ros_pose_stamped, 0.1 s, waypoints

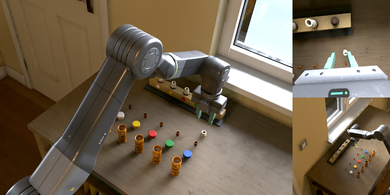R 684 -131 69, 0 0 -100, 1 -100 0, 38. Base. Camera -86 -402 940, 59 40 -70, 59 -81 3
pose: {position: {x: 0.6841, y: -0.1313, z: 0.0690}, orientation: {x: 1.000, y: 0.004, z: -0.001, w: 0.001}}
gripper: {position: 0.0378}
base: {forward: 0.0000, left: 0.0000, turn_left: 0.000}

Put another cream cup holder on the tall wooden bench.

pose: {position: {x: 0.7100, y: -0.1080, z: 0.0846}, orientation: {x: 1.000, y: 0.000, z: 0.000, w: 0.000}}
base: {forward: -0.0003, left: -0.0001, turn_left: 0.000}
